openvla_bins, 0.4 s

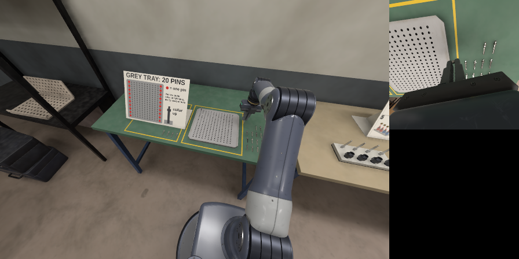R 307 -69 822, -6 64 76, 100 8 2, 7. Base. Camera 665, 0 -64 -77

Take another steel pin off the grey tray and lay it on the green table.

169 156 142 97 153 148 12 128 128 128
